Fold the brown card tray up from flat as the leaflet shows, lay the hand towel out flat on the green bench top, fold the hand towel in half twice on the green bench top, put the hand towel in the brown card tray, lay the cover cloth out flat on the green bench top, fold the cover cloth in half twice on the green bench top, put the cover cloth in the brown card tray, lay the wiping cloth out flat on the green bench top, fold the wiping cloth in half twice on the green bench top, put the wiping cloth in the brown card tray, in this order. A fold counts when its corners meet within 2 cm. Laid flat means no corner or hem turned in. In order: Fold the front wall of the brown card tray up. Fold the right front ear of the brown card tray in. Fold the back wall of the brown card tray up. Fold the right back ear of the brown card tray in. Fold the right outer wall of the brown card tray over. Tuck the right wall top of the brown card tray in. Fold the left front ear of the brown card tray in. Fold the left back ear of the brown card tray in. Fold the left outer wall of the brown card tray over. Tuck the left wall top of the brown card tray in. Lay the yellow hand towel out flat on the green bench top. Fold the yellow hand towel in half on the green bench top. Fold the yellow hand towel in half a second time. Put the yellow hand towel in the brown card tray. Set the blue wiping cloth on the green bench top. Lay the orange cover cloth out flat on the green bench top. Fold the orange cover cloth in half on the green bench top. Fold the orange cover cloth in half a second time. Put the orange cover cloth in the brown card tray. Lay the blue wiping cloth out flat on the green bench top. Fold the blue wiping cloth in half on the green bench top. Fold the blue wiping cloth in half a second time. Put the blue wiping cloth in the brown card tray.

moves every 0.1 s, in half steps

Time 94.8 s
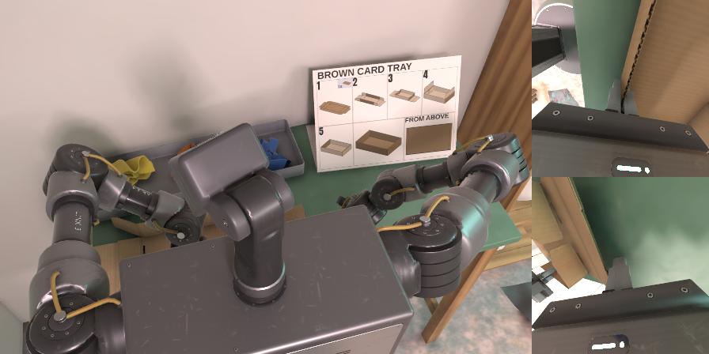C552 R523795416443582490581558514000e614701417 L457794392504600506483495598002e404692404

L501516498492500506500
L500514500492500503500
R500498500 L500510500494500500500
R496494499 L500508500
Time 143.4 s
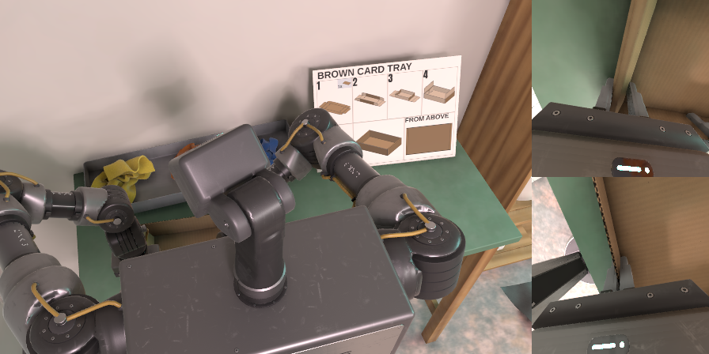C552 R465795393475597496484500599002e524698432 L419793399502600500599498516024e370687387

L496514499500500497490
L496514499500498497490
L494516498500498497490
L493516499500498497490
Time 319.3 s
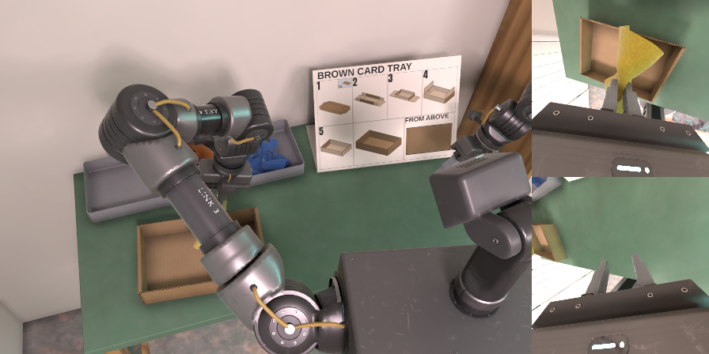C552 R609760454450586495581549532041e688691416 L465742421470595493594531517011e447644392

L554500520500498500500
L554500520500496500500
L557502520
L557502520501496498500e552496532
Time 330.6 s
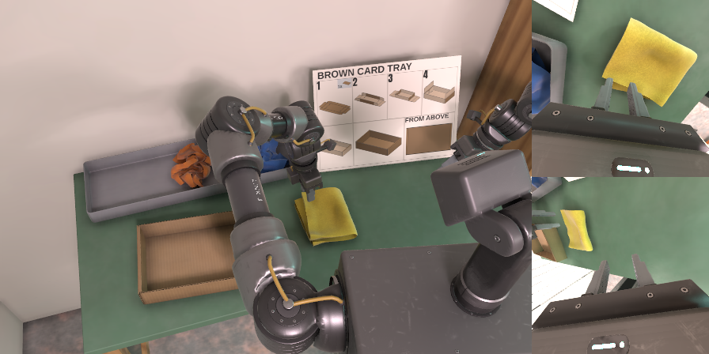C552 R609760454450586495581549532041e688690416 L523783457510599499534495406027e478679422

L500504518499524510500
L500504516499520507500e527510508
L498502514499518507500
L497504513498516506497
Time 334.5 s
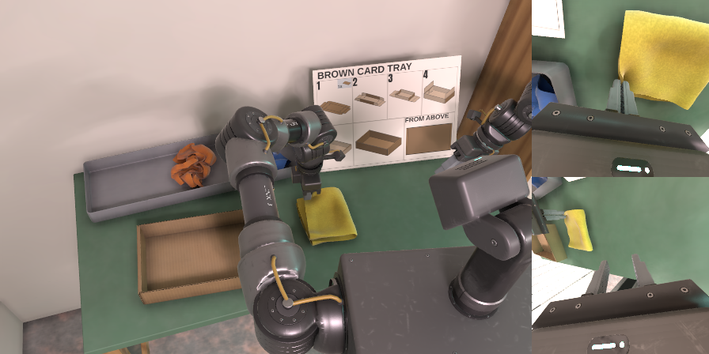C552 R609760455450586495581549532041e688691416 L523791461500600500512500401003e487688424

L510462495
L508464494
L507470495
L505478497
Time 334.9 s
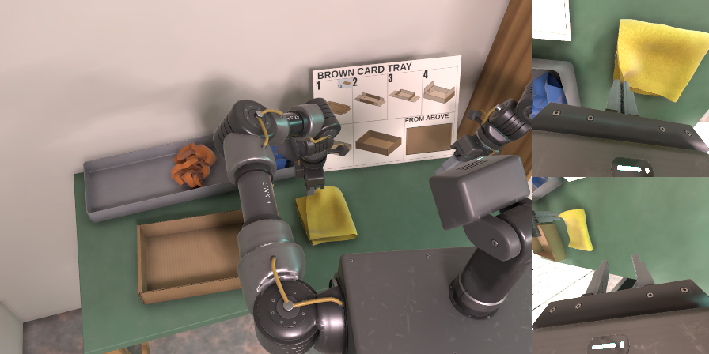C552 R609760454450586495581549532041e688691416 L525784460500600500512500401003e486683424

L503488497
hold
hold
hold
R498498499503496503500 L505486497
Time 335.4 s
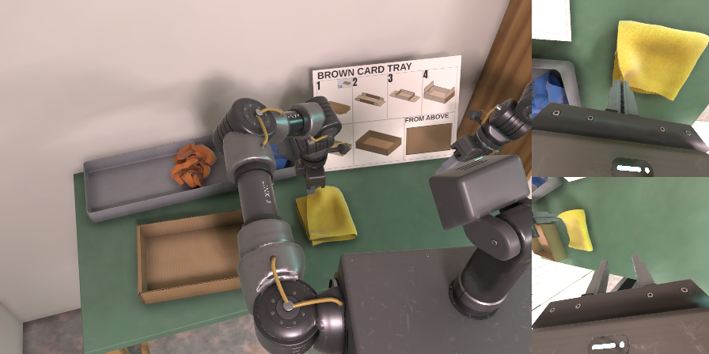C552 R609760455450586495581549533041e688691416 L525783460500600500512500401003e486682424

R496494499505492507500 L512472492501498498500
R496492499505490510500 L518460489501498496500
R494492500505488510500 L519458485501498496500
R494492500505488510500 L522450484501498496500
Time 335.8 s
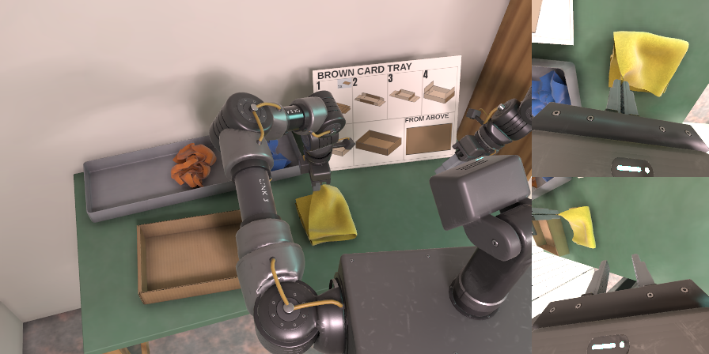C552 R608759455445583494575553540041e690692415 L529775457502600501513501401003e485678423

R494490500506488511500 L523444483501498496500
R494490500507486514500 L526436483500498494500
R494490500508484515500 L527430484500498494500
R494488500510484516500 L527420484501498493500
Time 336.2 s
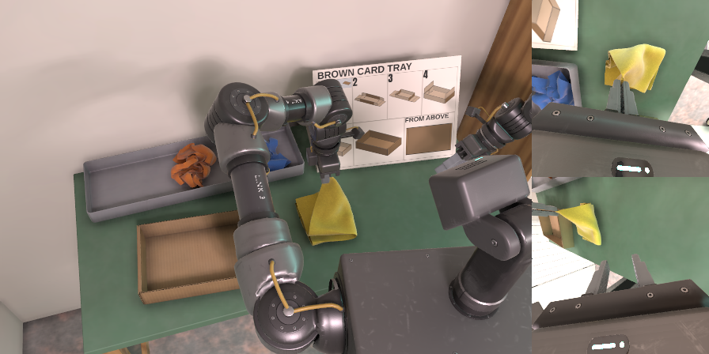C552 R607757455438578492565557550041e691693414 L534762454506600502515501401003e483670421

R494488500510484516500 L524412484501498493500
R492486501511482518500 L522404484502498491500
R492484501514482520500 L520400486502498491500
R492484501516482522500 L523396488504498490500
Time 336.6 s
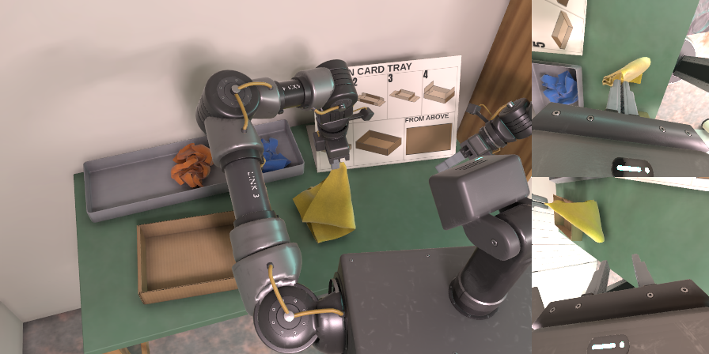C552 R605754455429570490551559562041e693695412 L538742451512599504516502401003e480659418

R492484501516480524500 L525392490504500490500e494434473
R490482502517480526500 L525388490504500490500
R490480502520480526500 L523390491504500490500
R489480501520480526500 L519394493505498491500
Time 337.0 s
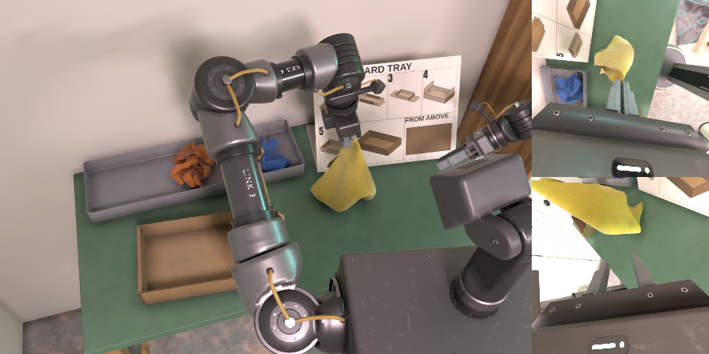C552 R604751455421560488533558574041e695697411 L543723450518598507517504402003e478646412

R487480502522482527500 L515396495505498491500
R487480502523482528500 L515398495505498491500
R490480502523484528500 L514402493505500491500
R490480502523486528500 L512410495505500494500e506442460
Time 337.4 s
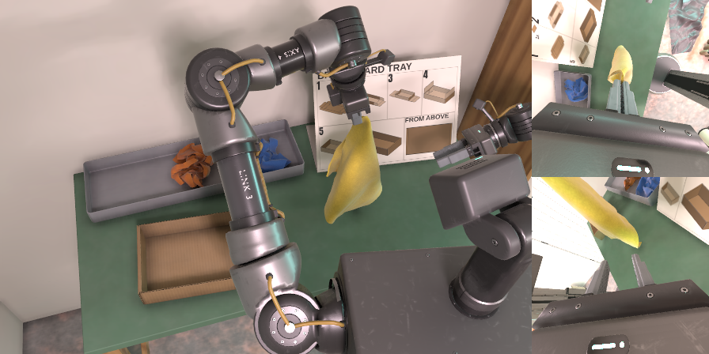C552 R601746456412545486510548587041e696700409 L546700448525596511518507402003e478637406

R489482501523486528500 L508416497505500494500
R489482501523488525500 L508426499505500494500
R489482501523490525500 L506436500505500494500e505468473
R489484504522492524500 L504444501504498495500
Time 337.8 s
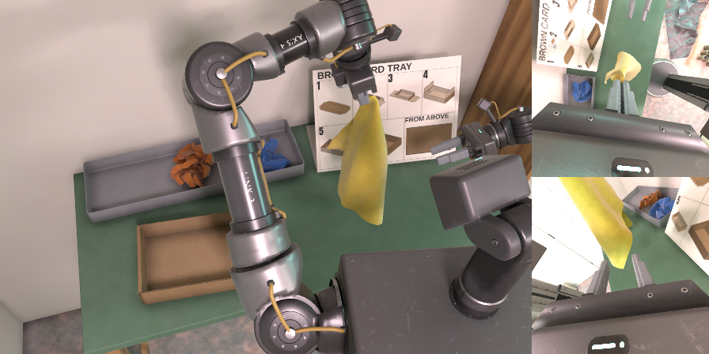C552 R599743456406530484495534594041e696704408 L548685448528595515518510402003e479627399

R490486502520492523500 L503450500504498495500
R490484502520494523500 L504454498504500495500
R492486501518494521500 L503460500505500497500
R492488501515496519500 L500474500
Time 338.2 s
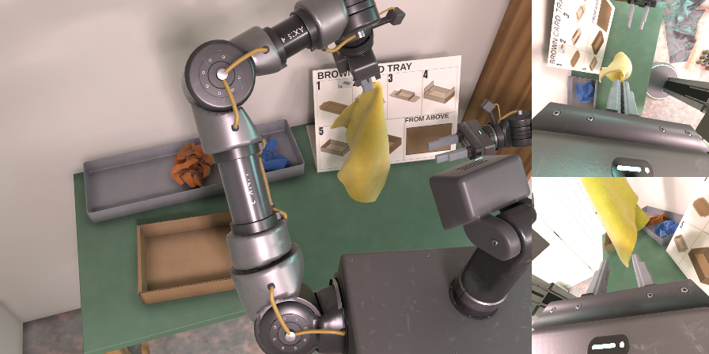C552 R597740457403518483487519597041e695709408 L548677448530594517519512403003e480623395

R493488502515496516500 L500490500
R496490502514498515500
R496490502514498515500
R496492502512498513500
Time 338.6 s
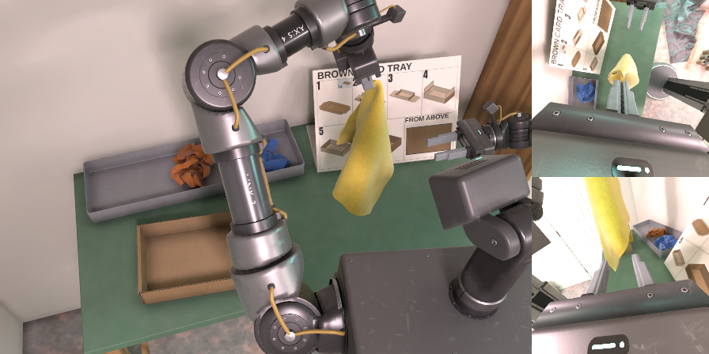C552 R596738457402510483484508598041e695712407 L548676448530594518519512403003e480623395

R494492500511498512500
R496492499509500511500
R496494499508500509500
R497496500506500505500
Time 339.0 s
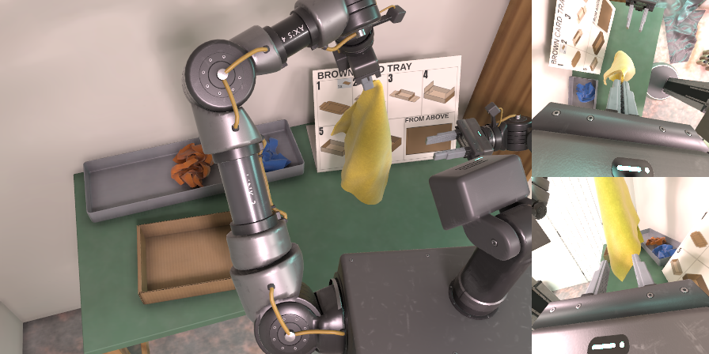C552 R595736457402504483483501599041e694714407 L548676448530594518519512403003e480623395

hold
hold
hold
hold
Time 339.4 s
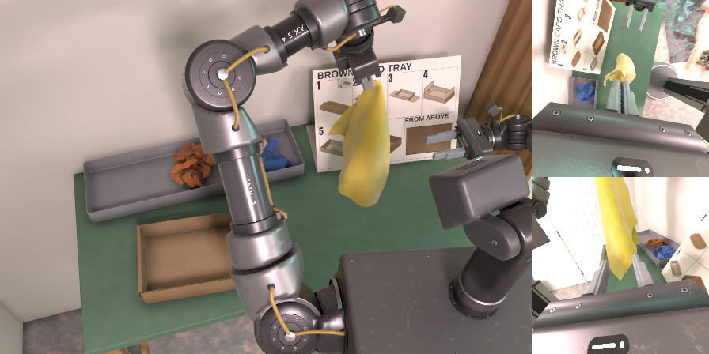C552 R595736457402504483483500599041e694714407 L548676448530594518519512403003e480623395

hold
hold
hold
hold
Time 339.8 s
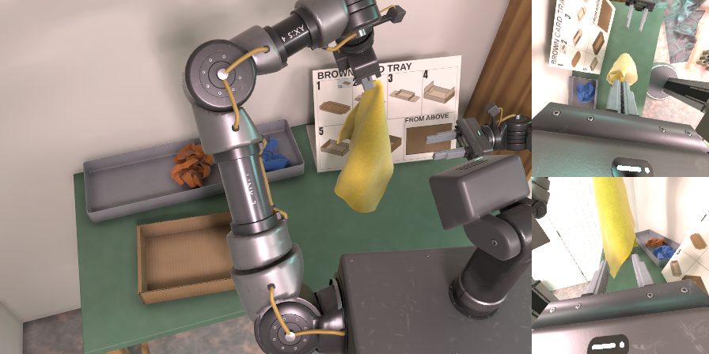C552 R595736457402504483483500599041e694714407 L548676448530594518519512403003e480623395

hold
hold
hold
hold
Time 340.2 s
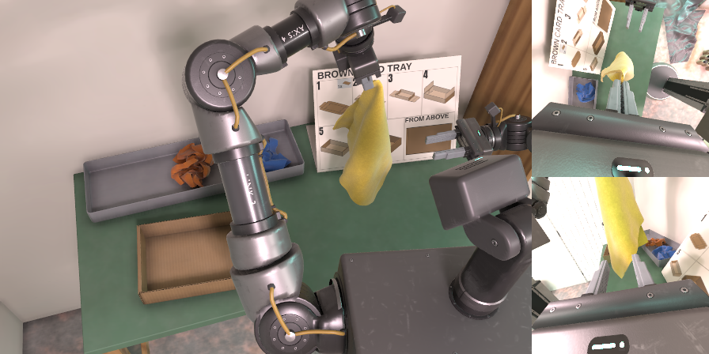C552 R595736457402504483483500599041e694714407 L548676448530594518519512403003e480623395

hold
hold
hold
hold
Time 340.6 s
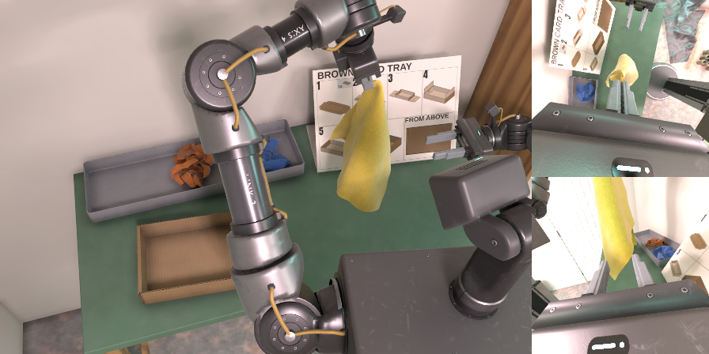C552 R595736457402504483483500599041e694714407 L548676448530594518519512403003e480623395

hold
hold
hold
hold
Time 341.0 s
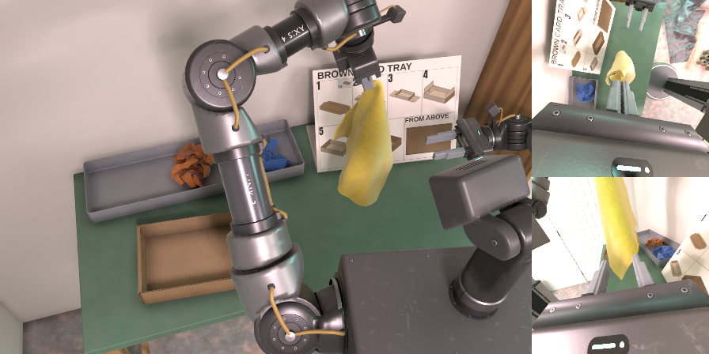C552 R595736457402504483483500599041e694714407 L548676448530594518519512403003e480623395

hold
hold
hold
hold
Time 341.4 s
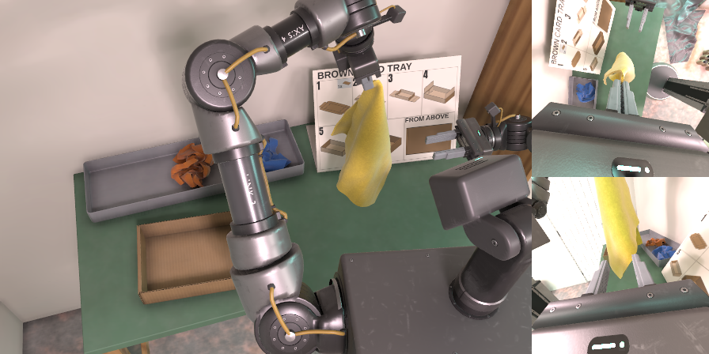C552 R595736457402504483483500599041e694714407 L548676448530594518519512403003e480623395

hold
hold
hold
hold
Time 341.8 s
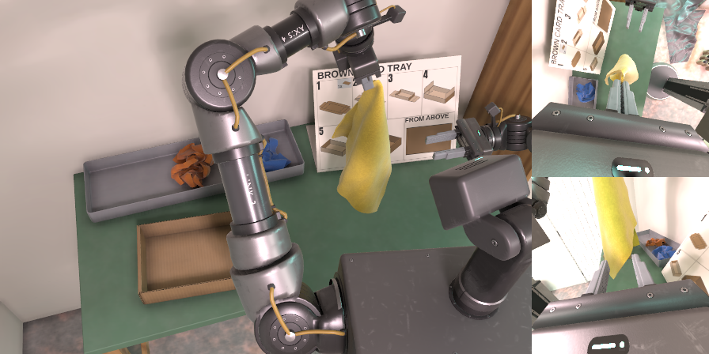C552 R595736457402504483483500599041e694714407 L548676448530594518519512403003e480623395

hold
hold
hold
hold
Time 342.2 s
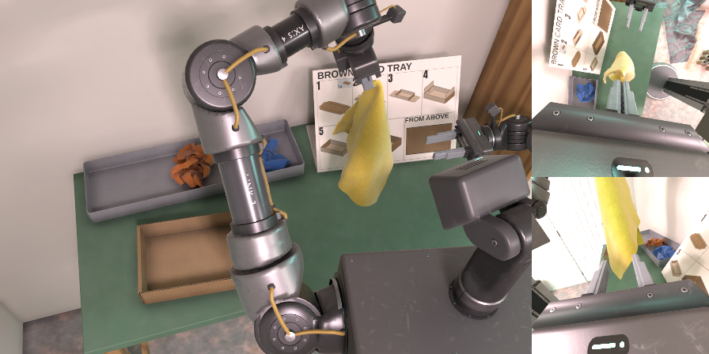C552 R595736457402504483483500599041e694714407 L548676448530594518519512403003e480623395

hold
hold
hold
hold
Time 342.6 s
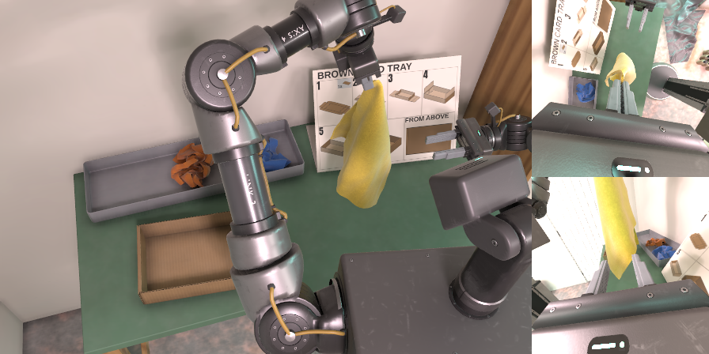C552 R595736457402504483483500599041e694714407 L548676448530594518519512403003e480623395

hold
hold
hold
hold
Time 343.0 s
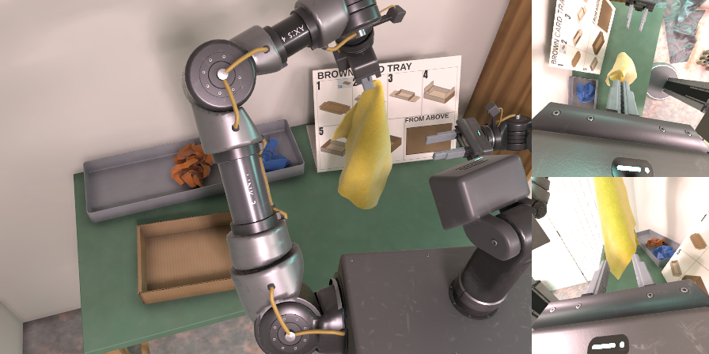C552 R595736457402504483483500599041e694714407 L548676448530594518519512403003e480623395

hold
hold
hold
hold
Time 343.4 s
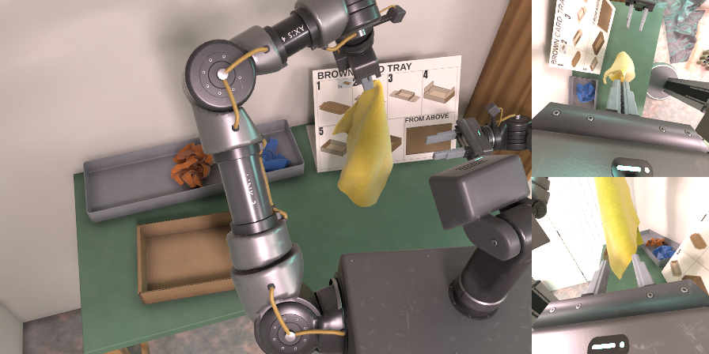C552 R595736457402504483483500599041e694714407 L548676448530594518519512403003e480623395

hold
hold
hold
hold
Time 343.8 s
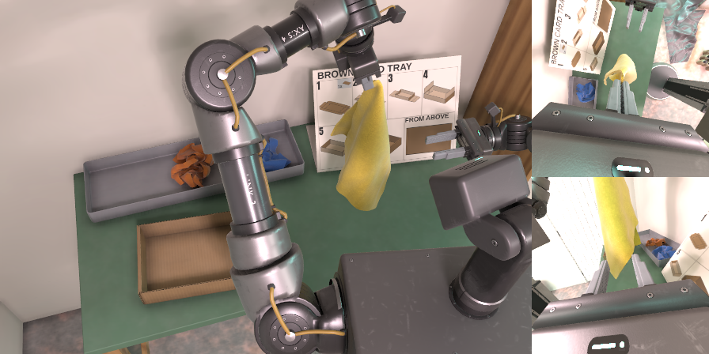C552 R595736457402504483483500599041e694714407 L548676448530594518519512403003e480623395

hold
hold
hold
hold
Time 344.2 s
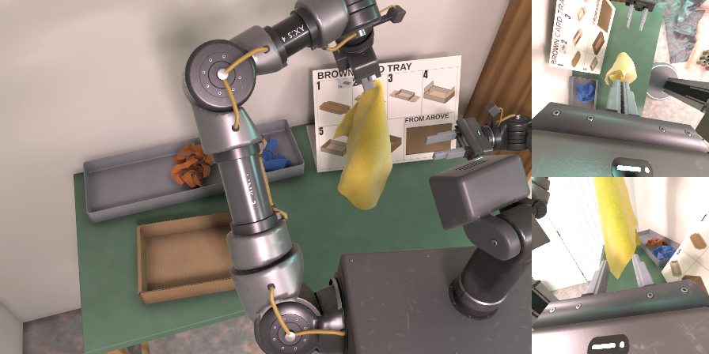C552 R595736457402504483483500599041e694714407 L548676448530594518519512403003e480623395

hold
hold
hold
hold
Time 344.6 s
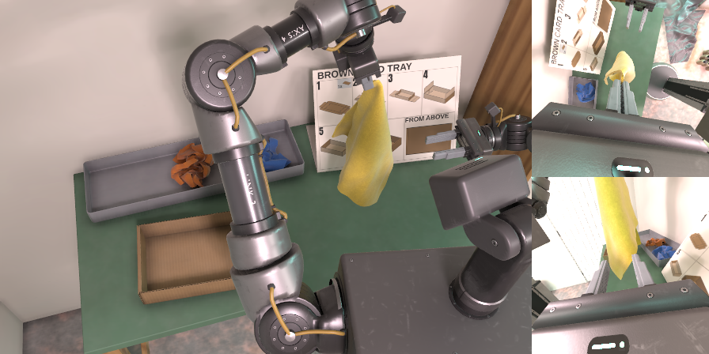C552 R595736457402504483483500599041e694714407 L548676448530594518519512403003e480623395

hold
hold
hold
hold
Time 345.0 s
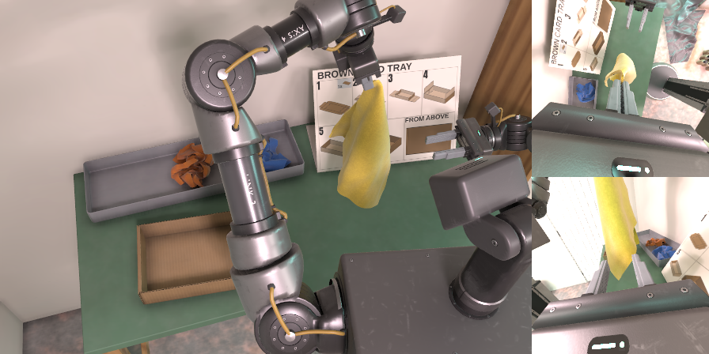C552 R595736457402504483483500599041e694714407 L548676448530594518519512403003e480623395

hold
hold
hold
hold
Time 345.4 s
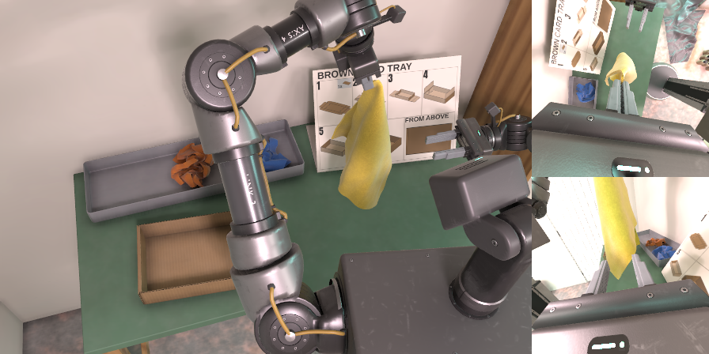C552 R595736457402504483483500599041e694714407 L548676448530594518519512403003e480623395

hold
hold
hold
hold
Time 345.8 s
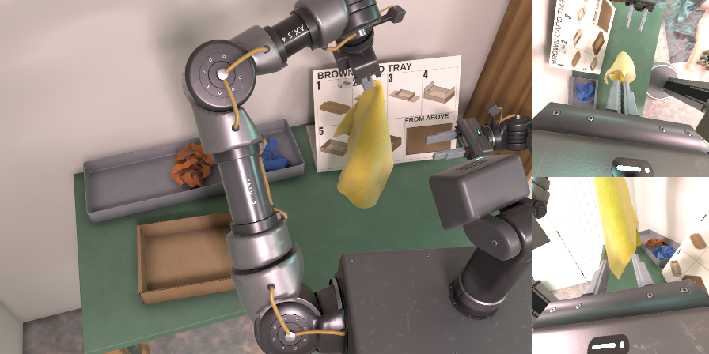C552 R595736457402504483483500599041e694714407 L548676448530594518519512403003e480623395

hold
hold
hold
hold
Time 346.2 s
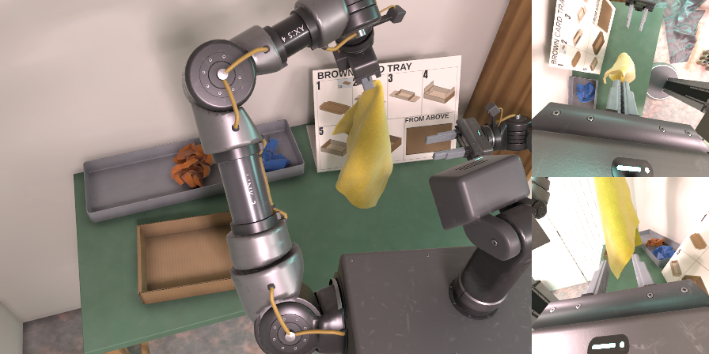C552 R595736457402504483483500599041e694714407 L548676448530594518519512403003e480623395

hold
hold
hold
hold
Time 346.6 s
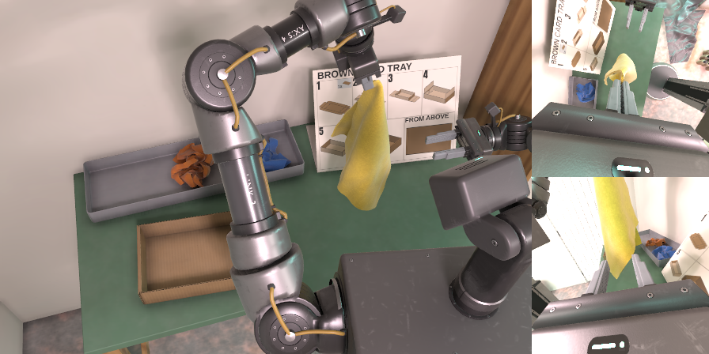C552 R595736457402504483483500599041e694714407 L548676448530594518519512403003e480623395

hold
hold
hold
hold
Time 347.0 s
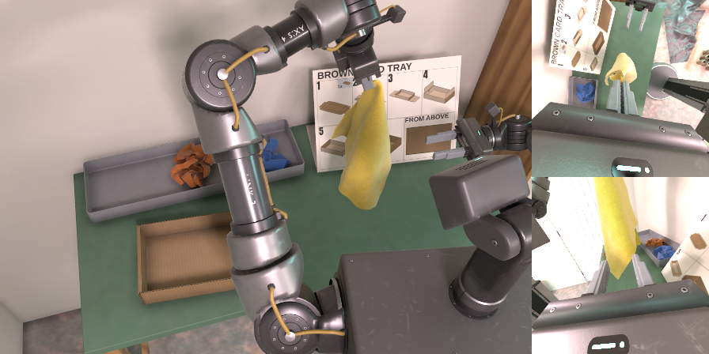C552 R595736457402504483483500599041e694714407 L548676448530594518519512403003e480623395

hold
hold
hold
hold
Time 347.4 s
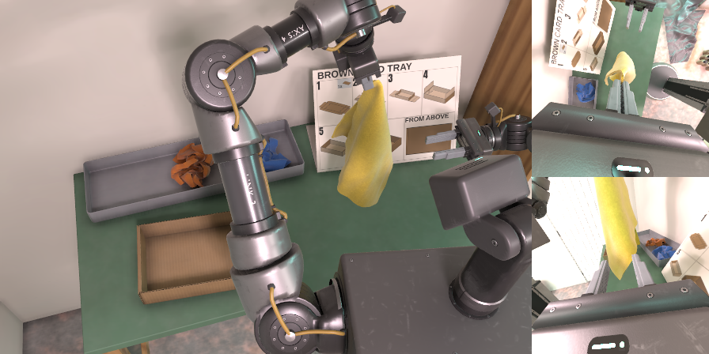C552 R595736457402504483483500599041e694714407 L548676448530594518519512403003e480623395

hold
hold
R500498500501498498500 L501500498502504501500
R500496500504496495500 L501500496504510501500
R497496500505494494500 L502500494504514501500
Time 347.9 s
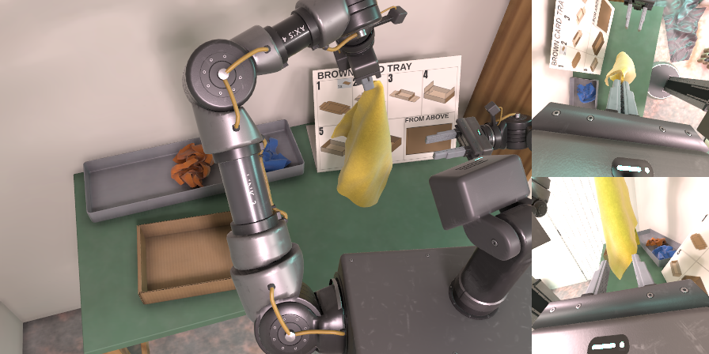C552 R595736457402505482482499598041e694713408 L549676448530594518516513402003e480623394

R497496500504494493500 L502498491504514501500
R497496500504494493500 L502500491505514504500
R498494499505494491503 L504500490506516505500
R497496497505494491500 L505500491506520505500
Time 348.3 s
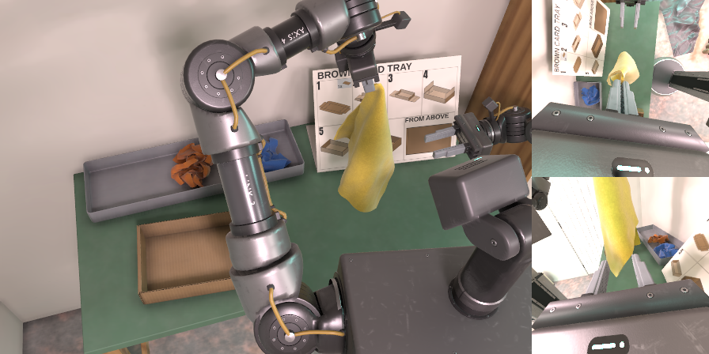C552 R595735457403511478477497597041e692709410 L549676446530594518506517402003e480622394

R496494499507492492500 L505500491507522504500
R494496500506490490496 L504500490507522504500
R494492500506490490500 L505500488507524504500
R494492500508490488500 L505498485507526504500
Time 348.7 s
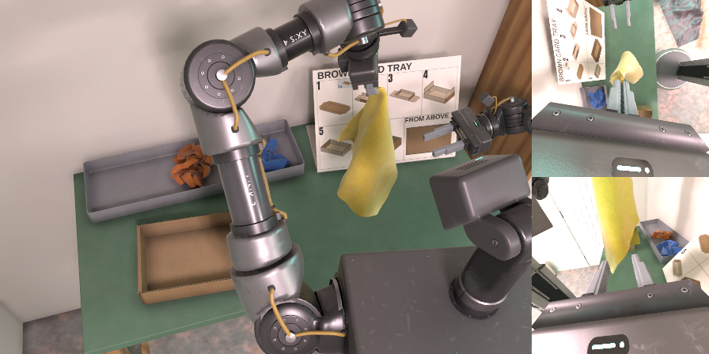C552 R594734457406518473471495596040e690703414 L550676444530594518490521403003e480621393

R497492500509488489500 L506500484509528505500
R497490500509486489500 L507498482510532506500
R496492499508484488500 L506500484510534506500
R493490499507482485500 L506500484510534506500
